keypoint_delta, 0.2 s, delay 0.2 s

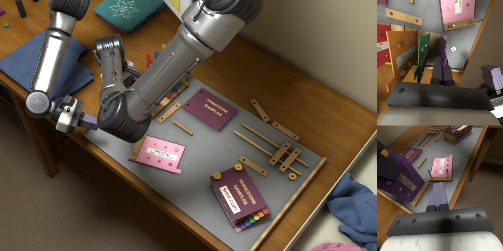R -276 1236 891, 92 37 -13, -14 0 -99, 0. L -193 1221 990, 16 97 -19, -63 -5 -77, 1. Base. Camera 2185, 0 81 58, 100 0 0

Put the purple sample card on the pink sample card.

R500500500 L502482500503500504497500497 B500500500
